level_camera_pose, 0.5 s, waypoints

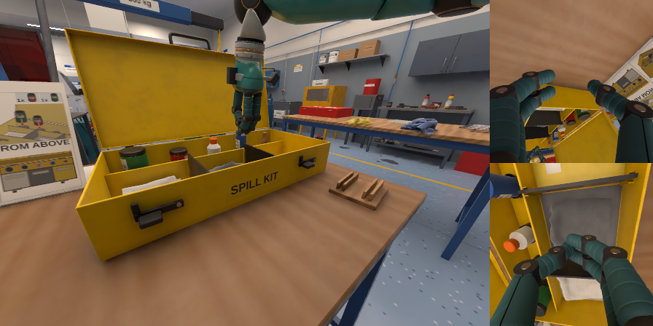R -6 75 415, -9 98 15, 51 18 -84, 0, tips 0 -4 145, 12 2 146, -12 4 147. L -370 43 57, -2 91 42, -84 -25 48, 40, tips 0 29 146, 12 -28 147, -12 -28 146. Base. Head -35 22. Camera 1079, 0 38 93, 100 0 0
R499519354491598515551518416000t500500500i500500500m500500500 L407511264498591542416475548040t500500500i500500500m500500500 B500500500 E500500

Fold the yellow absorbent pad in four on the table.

R502509350493599512549514414000t500506497i500497498m500495498 L408511264498591542416475548041t500501500
